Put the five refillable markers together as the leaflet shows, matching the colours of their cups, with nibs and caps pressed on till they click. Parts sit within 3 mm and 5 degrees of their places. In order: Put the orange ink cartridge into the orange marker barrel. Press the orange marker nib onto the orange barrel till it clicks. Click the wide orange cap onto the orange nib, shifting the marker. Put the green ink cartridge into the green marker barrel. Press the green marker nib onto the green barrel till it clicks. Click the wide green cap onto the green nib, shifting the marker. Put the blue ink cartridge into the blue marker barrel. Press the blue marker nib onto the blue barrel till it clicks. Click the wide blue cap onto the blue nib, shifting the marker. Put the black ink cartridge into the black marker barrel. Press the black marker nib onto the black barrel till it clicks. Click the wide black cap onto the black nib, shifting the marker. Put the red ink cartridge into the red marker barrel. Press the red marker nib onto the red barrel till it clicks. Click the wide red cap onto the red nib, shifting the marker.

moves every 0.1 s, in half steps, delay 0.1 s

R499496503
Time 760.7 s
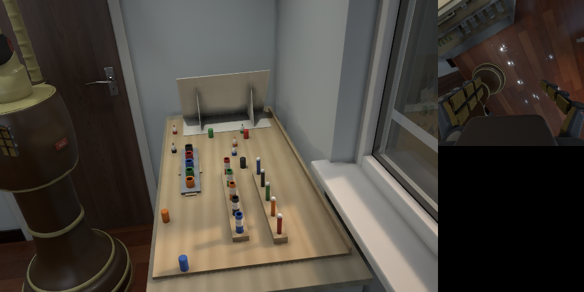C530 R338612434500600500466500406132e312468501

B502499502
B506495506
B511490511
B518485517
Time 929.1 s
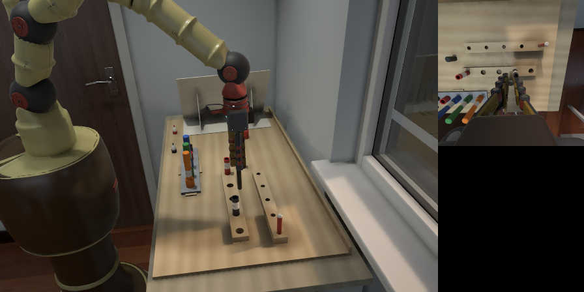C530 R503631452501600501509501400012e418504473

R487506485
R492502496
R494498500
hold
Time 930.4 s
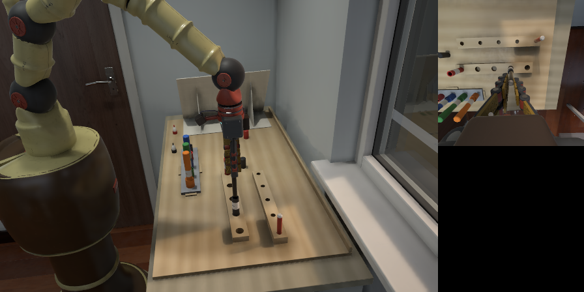C530 R500633448501600500509500400012e418504471

hold
R498498502
R498500504
R498502504
R498502504
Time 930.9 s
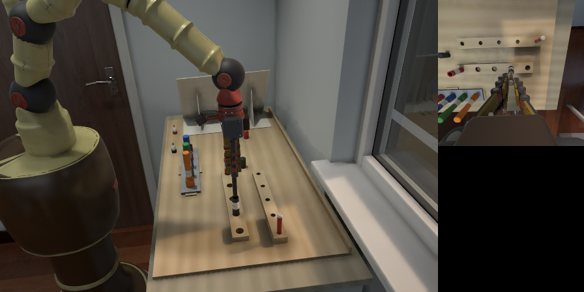C530 R500634448501600500509500400012e418504472

R498500502
hold
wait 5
R496500502
R496502502
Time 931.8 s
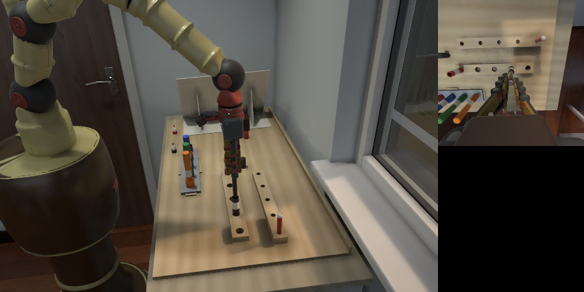C530 R500635448501600500509500400012e418504472

R496504502
R496506502
R496508502
R498508502
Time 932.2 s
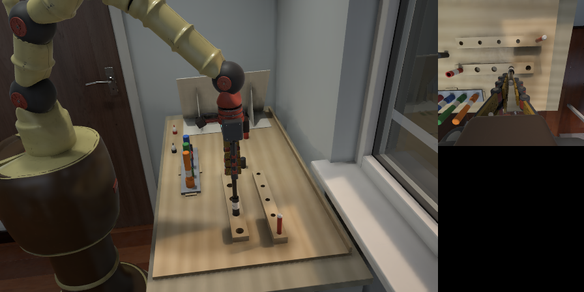C530 R500636448501600500509500400012e419505471

R500510500
R498512500
R498514500
R496516502
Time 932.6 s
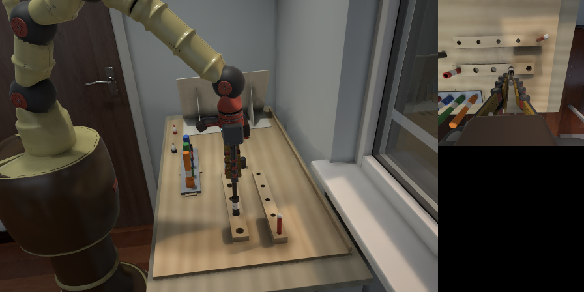C530 R500639448501600500509500400012e420506471

R496522502
R496526502
R498528500
R498528500
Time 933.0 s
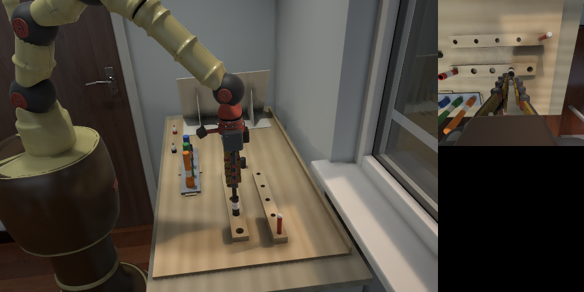C530 R500644448501600500509500400012e422508470

R498528500
R498526502
R498522502
R498516502
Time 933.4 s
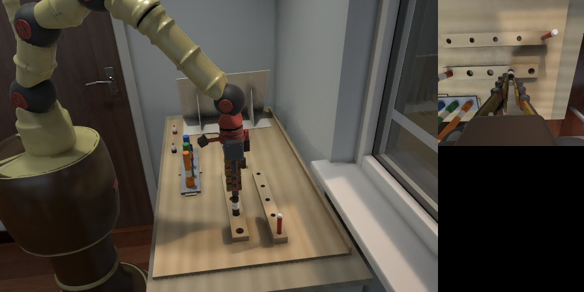C530 R500651448501600500509500400012e424512470

R498510500
R498506500
hold
hold
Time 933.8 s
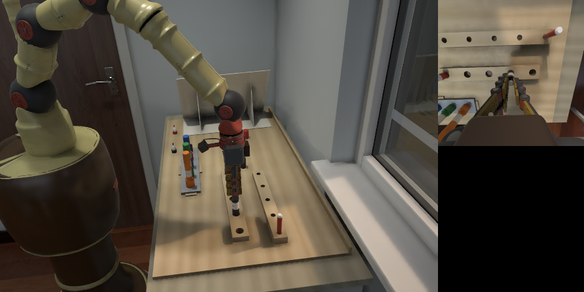C530 R500654448501600500509500400012e426514469

hold
hold
hold
R498496502500500500524
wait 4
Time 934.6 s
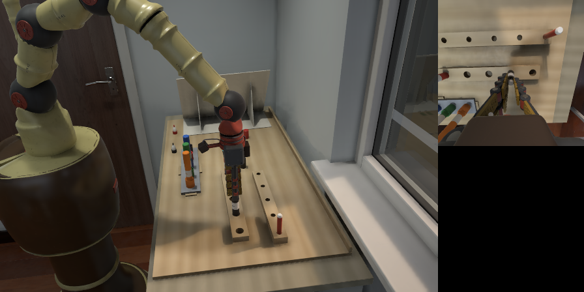C530 R500654448501600500509500400016e426514469

hold
hold
hold
hold
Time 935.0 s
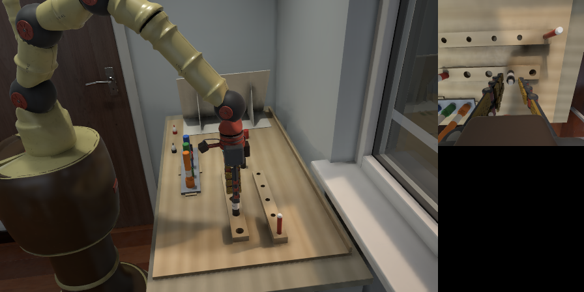C530 R500654448501600500509500400036e426514469

hold
R498490502
R498482502
R498470502
R496460506
R493454518
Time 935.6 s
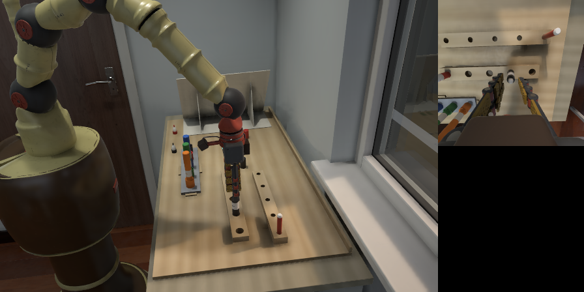C530 R500652448501600500509500400036e425512469

R491456534
R486468556
R483482573
R481494587
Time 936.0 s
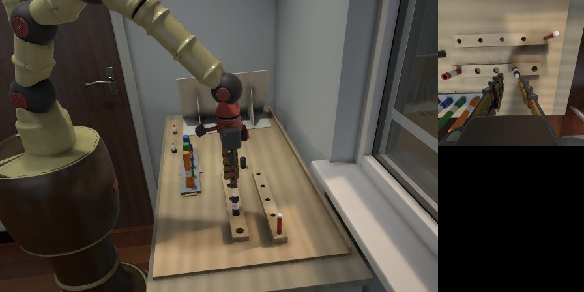C530 R498644454501600500509500400036e420507474

R481498591
R477498591
R477498589
R477496589
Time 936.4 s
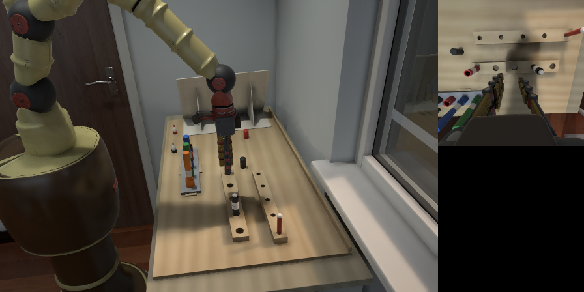C530 R495643473501600500509500400036e417503483

R479496589
R479496589
R479498591
R479498589
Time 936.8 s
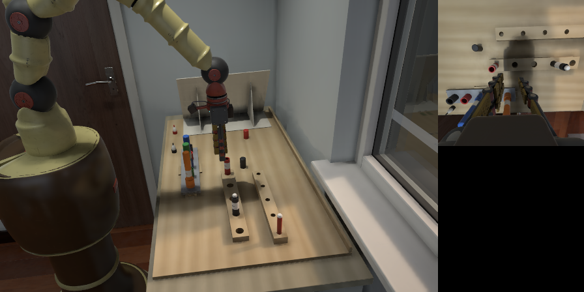C530 R490643491501600499509499400036e415501491

R479498589
R477498587
R479496587
R479496587
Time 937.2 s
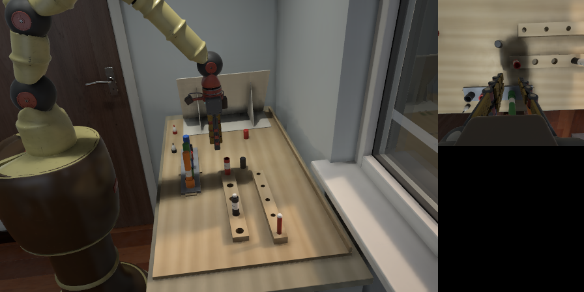C530 R486644511501600499509499400036e412500500

R477498587
R469502583
R459508577
R444512564
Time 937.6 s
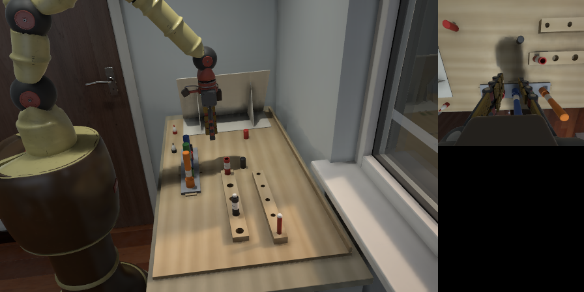C530 R481644529501600499509499400036e410500509

R430516553
R422520545
R418524541
R420522539
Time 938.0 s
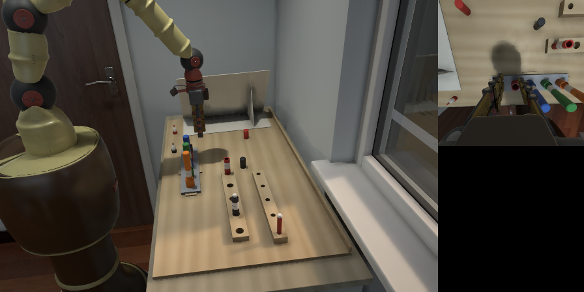C530 R468648542501600499509499400036e405499515

R420522539
R424520539
R427520535
R435520532
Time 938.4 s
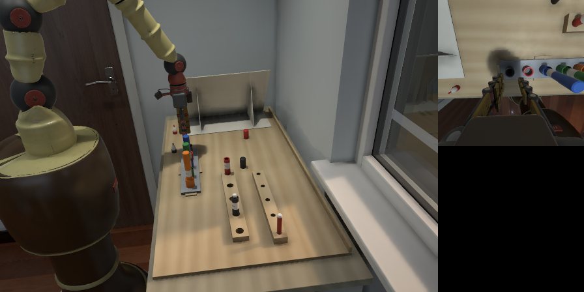C530 R452653551501600500509499400036e399498520

R445522526
R457522518
R469522513
R480516507
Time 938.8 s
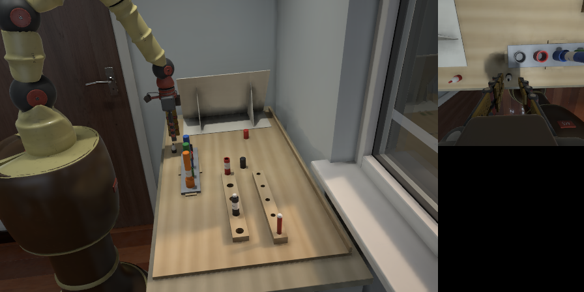C530 R440659557501600500509499400036e396500525

R486510503
hold
R496500498
hold
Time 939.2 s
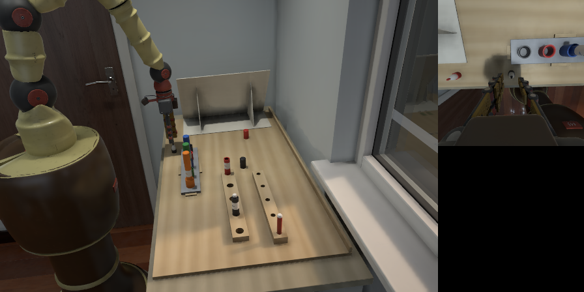C530 R437662558501600500509500400036e396501527

hold
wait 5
R498496496
hold
hold
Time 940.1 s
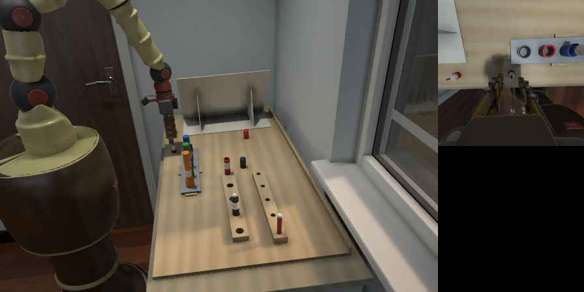C530 R437662558501600500509500400036e396501526

hold
R500502498
R500508498
R500516496
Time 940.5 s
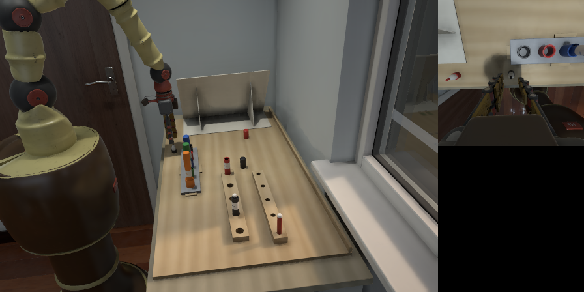C530 R437662558501600500509500400036e397501527

R500524498
R502532498
R500536498
R500534496
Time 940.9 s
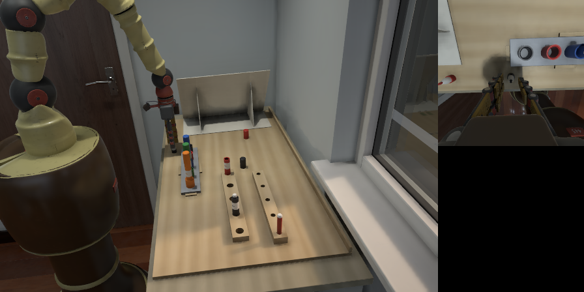C530 R438669558500600500509500400036e400505529

R500528496
R500518498
R498512498
R498504498
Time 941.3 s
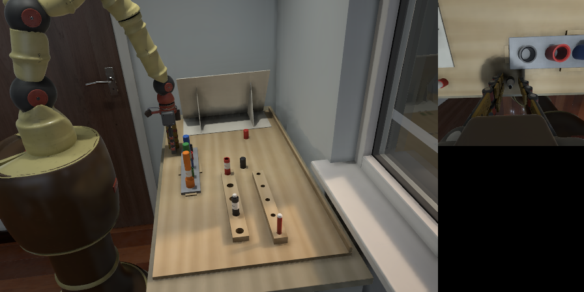C530 R438674558501600500509500400036e404509531

hold
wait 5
R498498498500500500477
hold
R498496500
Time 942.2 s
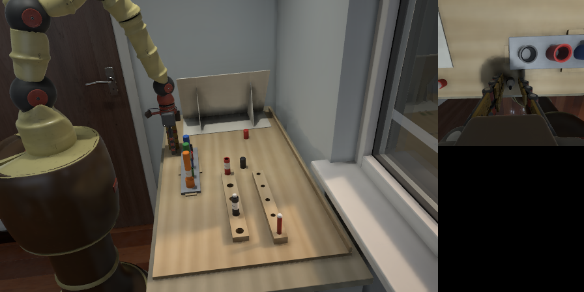C530 R438675557501600500509500400036e404510531

hold
hold
hold
hold
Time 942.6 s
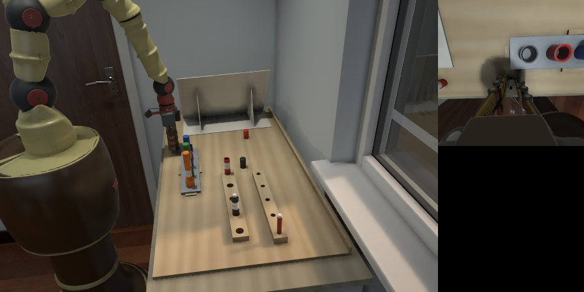C530 R438675558501600500509500400021e404510532

hold
hold
R498498498500500500490
hold
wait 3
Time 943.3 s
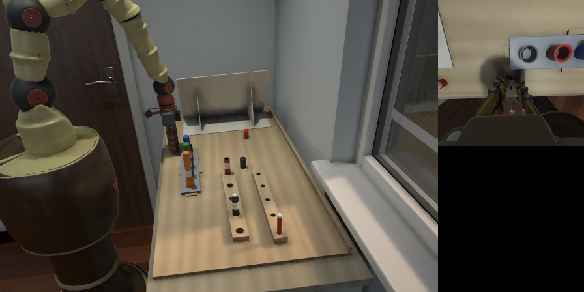C530 R438675558501600500509500400020e404510532

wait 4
R498490498
R498482498
R500468498
R498458496
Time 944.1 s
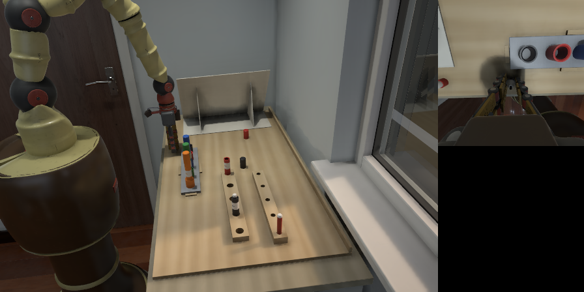C530 R438674558501600500509500400020e403509531

R500444498
R502436496
R518432489
R539434481
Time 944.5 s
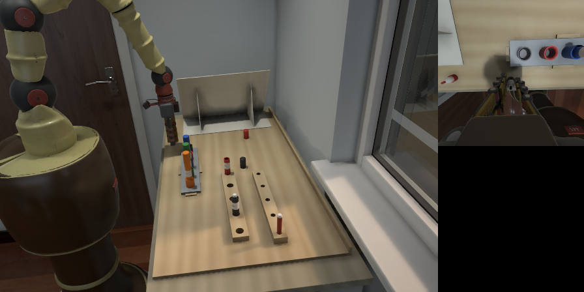C530 R438663557501600500509500400020e398502527

R559450470
R573466463
R578476459
R580476461
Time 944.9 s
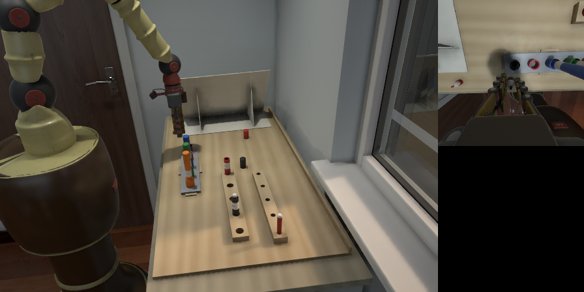C530 R450653552500600500509500400020e399498520

R576476461
R576474461
R576474459
R574476455
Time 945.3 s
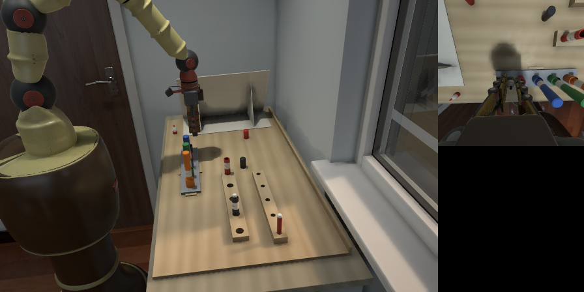C530 R466649544500600500509500400020e405499516

R566480446
R556484436
R539488423
R525494415
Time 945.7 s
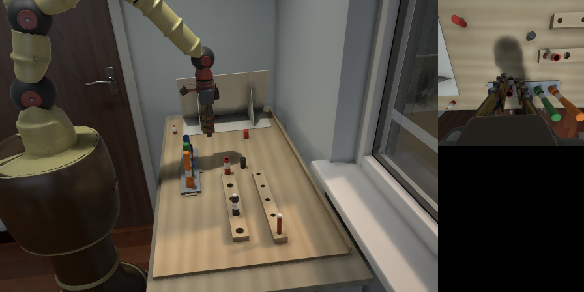C530 R481645533500600500509500400020e411501511

R515498411
R513496410
R515496411
R517496411
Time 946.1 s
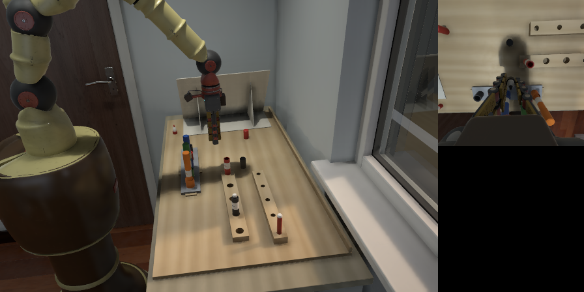C530 R486644516500600501509501400020e413501502

R517494411
R515494411
R515494411
R517496411
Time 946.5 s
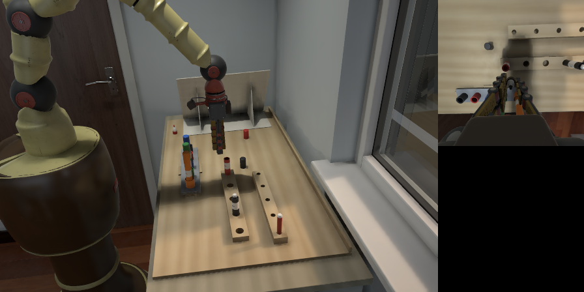C530 R490644497500600501509501400020e415501494

R519496411
R517498411
R517496411
R515498413
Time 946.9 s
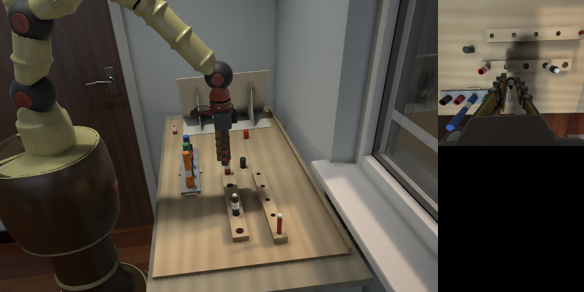C530 R494644478500600501509501400020e417503485

R517498413
R515496415
R515500423
R512506434
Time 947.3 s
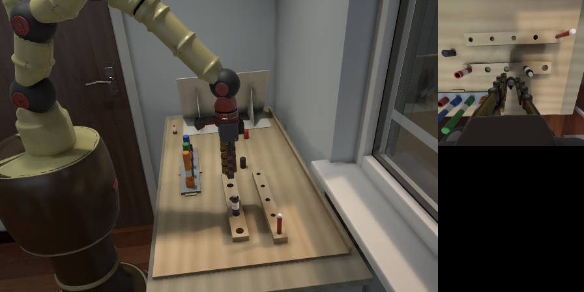C530 R498644460500600501510501400020e420506476

R508518452
R503522470
R499522484
R498512490
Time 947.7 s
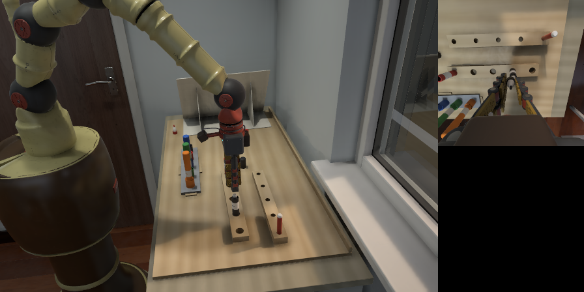C530 R500648449500600501509501400020e423510470

R498504496
hold
hold
hold
hold
